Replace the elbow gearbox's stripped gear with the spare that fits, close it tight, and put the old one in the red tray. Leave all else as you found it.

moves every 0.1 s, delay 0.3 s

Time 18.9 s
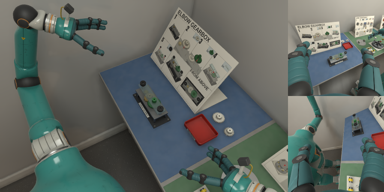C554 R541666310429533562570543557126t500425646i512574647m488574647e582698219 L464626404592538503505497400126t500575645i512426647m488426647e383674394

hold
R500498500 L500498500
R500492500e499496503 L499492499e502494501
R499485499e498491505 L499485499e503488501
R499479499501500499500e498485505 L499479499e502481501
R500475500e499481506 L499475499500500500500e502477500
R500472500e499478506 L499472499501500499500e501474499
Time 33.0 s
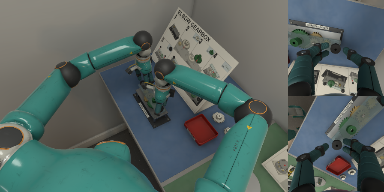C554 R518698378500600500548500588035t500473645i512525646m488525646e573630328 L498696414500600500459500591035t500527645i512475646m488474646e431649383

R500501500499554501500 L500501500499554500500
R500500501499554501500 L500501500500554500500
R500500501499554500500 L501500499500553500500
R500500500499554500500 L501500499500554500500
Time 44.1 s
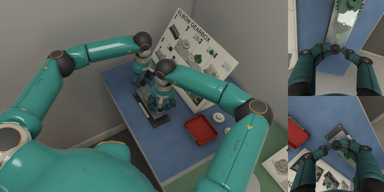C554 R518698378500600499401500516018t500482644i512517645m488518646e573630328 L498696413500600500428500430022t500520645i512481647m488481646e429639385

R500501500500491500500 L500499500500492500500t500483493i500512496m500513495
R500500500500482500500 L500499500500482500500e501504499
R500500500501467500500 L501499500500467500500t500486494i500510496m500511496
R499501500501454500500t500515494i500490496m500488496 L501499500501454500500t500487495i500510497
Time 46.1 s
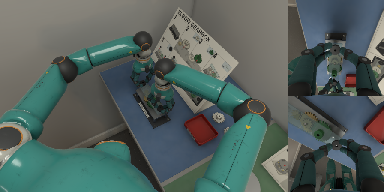C554 R518698378500600500597500477017t500483644i512516645m488517646e573631328 L499696414500600500577500564017t500518645i512483646m488483646e431645384

R500500499501446500500 L500500500500446500500t500484493i500513495m500514495e502508498
R500500499501446500500 L500499500500446501500t500482492i500514495m500516494
R500500499501446500500 L500499499500446501500t500481491i500515494
R500500499501447500500 L500500499501447500500
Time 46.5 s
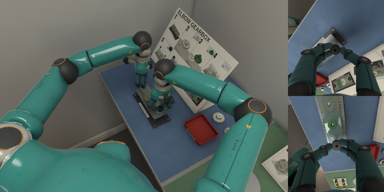C554 R518698378500600500585500553017t500483644i512516645m488517646e573630328 L498696414501600500508500600017t500517645i512483646m488483646e431648384

R501500500501447500500 L500499499501447500500
R501500500500446500500 L500499499500446500500
R501500500500446500500 L501499500500446500500t500483493i500512496m500514495
R500500500501450500500 L501499500500450500500t500482492i500513495m500515494e504509497
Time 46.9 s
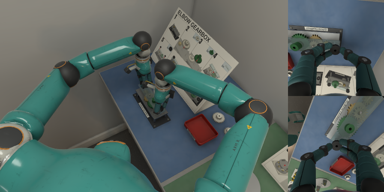C554 R518698378500600500521500598017t500483644i512516645m488517646e573630328 L498696414500600500435500576017t500517645i512483646m488484646e431650383

R500500500501469500500 L500499500500468500500t500481491i500514494m500516493
R500500500500488500500
Li500514495
hold
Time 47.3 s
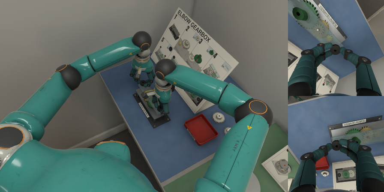C554 R518698378500600500457500590017t500483644i512516645m488517646e573631328 L498696413500600500402501519017t500517645i512483646m488484646e432653382

Rt500513495i500491497m500490497 Lt500485494i500511497m500512496
Rt500505498i500497499m500496499 Lt500495498i500504499m500504499
R500500500500501500500t500499500i500501500m500501500 Lt500501500i500499500m500499500
Rt500498500i500502500m500502500 Lt500502500i500498500m500498500
R500499500500502500500t500497500i500503500m500503500 L500498500500502500500t500503500i500497500m500497500
R500498500500509500500t500496500i500504500m500504500 L500498500500509500500t500504500i500496500m500496500
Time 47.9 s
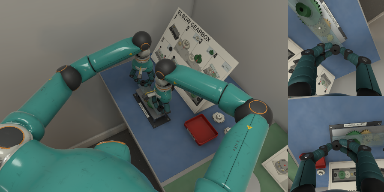C554 R518698378500600500455500589018t500482644i512516645m488518646e573631328 L498696413500600500402501518018t500518645i512483647m488483646e432653382

R500498500500518500500t500494500i500507500m500506500 L500498500500518500500t500507500i500493500m500493500
R500499500499533500500t500495501i500506501 L500499500500533500500t500505500i500495500
R499499500499546500500e500497500 L500500501500546500500
R499500500499552500500t500498501 L500500501500552500500
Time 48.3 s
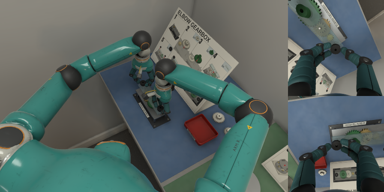C554 R518697378500600500464500593025t500478645i512520645m488521646e573630328 L498695413501600500404501527026t500522645i512479647m488480646e432652382

R499500500499553500500 L500500501500553500500i500499500
R500500500499554501500i500501500 L501500500500554500500
R500500500499554500500 L501500500500554500500
R500500500499554500500 L501500500499554500500
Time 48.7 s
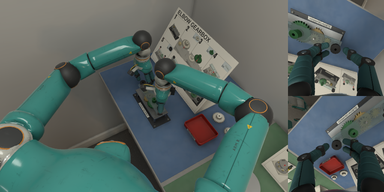C554 R518697378500600500530500595034t500474646i512525646m488525646e573630328 L498695414500600500442500581034t500526645i512475647m488475647e431649383

R499500501499554500500 L501500500499554500500
R500500501499553500500 L501500500500553500500
R500500501499553500500 L500500500500553499500
R500500500499554500500e500497500 L501499499500554499500e499498500
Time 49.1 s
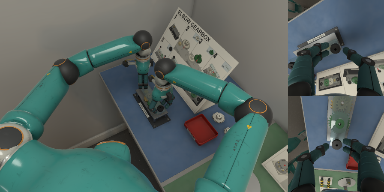C554 R518697378500600500589500545035t500473646i512526646m488525646e573630328 L499695414500600500518500598035t500526645i512474647m488475647e431646384

R500500500499554500500 L501500499500554500500
R500499501500553500500 L500500499500554500500
R500501501499554500500 L500500499500554500500
R501500500499554500500 L500500499500553500500
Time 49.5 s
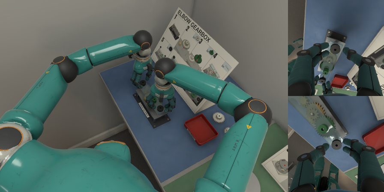C554 R517697378500600499595500468035t500473646i512526646m488525646e573629328 L499695413500600500583500556035t500526645i512474647m488475647e431644384

R501500500499554500500 L500500500500553500500
R501500500499553500500 L500500500499554500500
R501500500499553500500 L500500499499554500500
R501500500499554500500 L499500499500554500500
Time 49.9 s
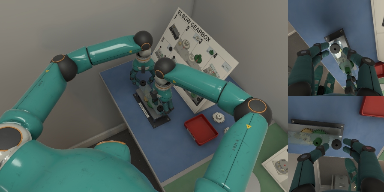C554 R518697378500600500543500410035t500473646i512526646m488525646e573630328 L499695413500600500598500480035t500526645i512474647m488475647e430642385

R501500500499554500500 L499500499500553499500
R500500500499554501500e501497500 L499499500499553500500e499500501
R500500500499553501500 L499500500500554500500
R501500499499553500500 L500500500500554500500
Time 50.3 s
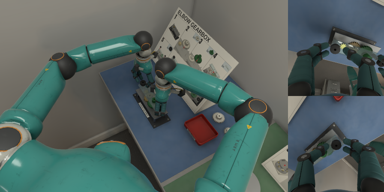C554 R518697378500600500465500406035t500473646i512526646m488525646e573630328 L499695413500600500554500416035t500526645i512474647m488475647e430640385

R501499499499554500500 L499499501500553500500
R500499499499554500500 L499500501499553500500
R500500499499550500500 L499500500499550500500
R500500500499531500500 L500500500500532500500
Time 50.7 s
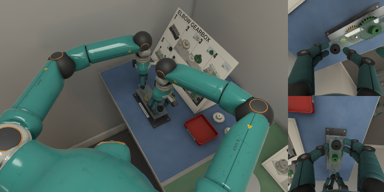C554 R518697378500600500409500459035t500473646i512526646m488525646e574629328 L499695413500600500477500403035t500526645i512474647m488475647e429640385

R500500500500511500500
R500500500500502500500
L500500500500500500500
hold
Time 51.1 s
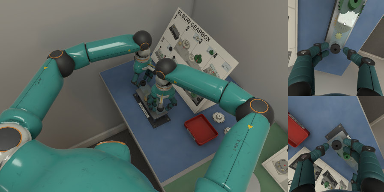C554 R518697378500600500401500516035t500473646i512526646m488525646e574629328 L498695413500600500428500431035t500526645i512474647m488475647e429639385

R500501500t500505500i500496501m500497501 Lt500496500i500505500m500504500
Rt500511500i500489501m500489501 L500501500t500489500i500511500m500511500
R500502500500499500500t500503500i500498500m500498500 L500502500t500495499i500504499m500504499
R500503500t500507498i500494498m500494498 L500502500500499500500t500498500i500503500m500502500
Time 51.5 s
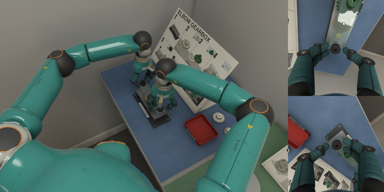C554 R518697378500600500401500516034t500474646i512525647m488525646e574629328 L498695413500600500428500431034t500526645i512475647m488475647e429639385

R500503501t500514495i500489496m500489496 L500502500t500499500i500502500m500501500
R500502501500499500500t500522491i500483494m500483494 Lt500490497i500508498m500508498
Rt500521491m500483495 L500501500500499500500t500482493i500514495m500514495
Lt500479491i500517494m500516494
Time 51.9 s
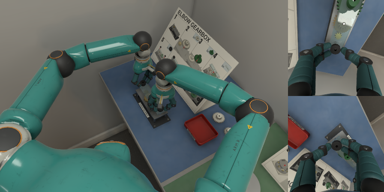C554 R518698378500600500401500515020t500482645i512518646m488519646e573630328 L498696413500600500428500430023t500521645i512481647m488480646e429639385

R500500500500498500500 L500500500500498500500i500516494
R500500500500491500500m500484494 L501500500500492500500
R500500501501482500500 L501500500500482500500
R500500501501467500500 L501500500500467500500
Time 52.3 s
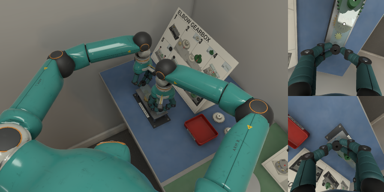C554 R518698378500600500401500514017t500483645i512516646m488518646e574630328 L498696413500600500430500429018t500518645i512483646m488483646e429639385

R500500501501454500500 L501500500500454500500
R499500501501448500500 L501500500500448500500
R499500501501447499500 L501500500501446500500
R499500501501446499500 L501500500501446500500e501506498
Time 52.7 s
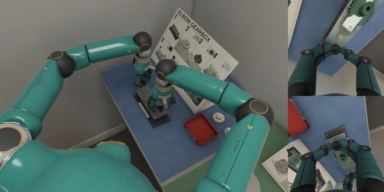C554 R519698378500600500405500468017t500483645i512516646m488518646e574630328 L498696413500600500468500405018t500518645i512483646m488483646e429640385

R498500501501446499500 L501500500500447500500
R498500500501446500500 L501500500500446500500
R498500500501446500500 L501500500500446500500
R498500500501446500500 L501500501500446500500
